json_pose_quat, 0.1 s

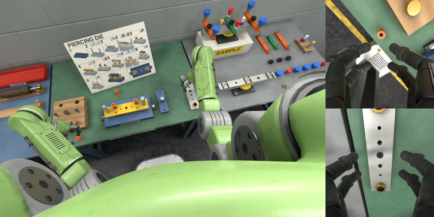R 493 -286 68, 1 0 -100, 2 100 0, 68, tips 19 -43 147, 18 42 147, -18 42 146, -18 -43 147. L 336 367 117, 1 0 -100, 77 -64 0, 29, tips 18 23 147, 18 -22 147, -18 -23 146, -18 23 146. Base. Head -13 67. Camera 80 -16 833, 38 -9 -92, -23 -97 0
{"right": {"position": [0.493, -0.286, 0.068], "rotation": [0.004, 0.008, 1.000, 0.001], "gripper": 0.068, "thumb": [0.019, -0.043, 0.147], "index": [0.018, 0.042, 0.147], "middle": [-0.018, 0.042, 0.146], "ring": [-0.018, -0.043, 0.147]}, "left": {"position": [0.336, 0.367, 0.117], "rotation": [0.001, 0.905, 0.426, 0.003], "gripper": 0.029, "thumb": [0.018, 0.023, 0.147], "index": [0.018, -0.022, 0.147], "middle": [-0.018, -0.023, 0.146], "ring": [-0.018, 0.023, 0.146]}, "base": [0.000, 0.000, 0.000], "head": [-0.234, 1.171]}

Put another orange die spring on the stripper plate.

{"right": {"position": [0.497, -0.285, 0.067], "rotation": [0.002, 0.008, 1.000, 0.000], "gripper": 0.069, "middle": [-0.018, 0.043, 0.147]}, "left": {"position": [0.339, 0.368, 0.115], "rotation": [0.001, 0.905, 0.425, 0.000], "thumb": [0.018, 0.022, 0.146]}, "base": [0.001, 0.000, 0.000], "head": [-0.234, 1.170]}
